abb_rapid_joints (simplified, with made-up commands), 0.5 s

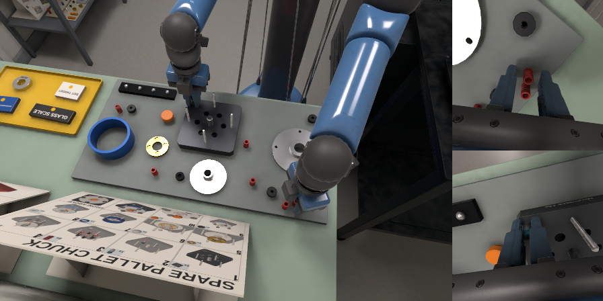R joints -4 -1 99 0 -98 -1, 429 -191 48, 0 0 -100, -9 100 0, 13. L joints -9 37 42 0 -79 -51, 626 133 38, 0 0 -100, 87 50 0, 32. Torso joints 811. Base. Camera 853 40 659, -44 -14 -89, -29 96 -1
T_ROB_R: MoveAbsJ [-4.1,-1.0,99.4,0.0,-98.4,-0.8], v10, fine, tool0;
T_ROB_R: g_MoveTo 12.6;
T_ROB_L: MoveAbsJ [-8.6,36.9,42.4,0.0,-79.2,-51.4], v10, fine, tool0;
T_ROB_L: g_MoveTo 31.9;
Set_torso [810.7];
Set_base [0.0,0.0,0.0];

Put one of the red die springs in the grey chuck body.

T_ROB_R: MoveAbsJ [-4.0,-1.0,99.5,0.0,-98.6,-0.9], v10, fine, tool0;
T_ROB_R: g_MoveTo 23.6;
T_ROB_L: MoveAbsJ [-8.5,36.6,42.8,0.1,-79.2,-51.5], v10, fine, tool0;
T_ROB_L: g_MoveTo 0.0;
Set_base [0.2,0.0,0.0];
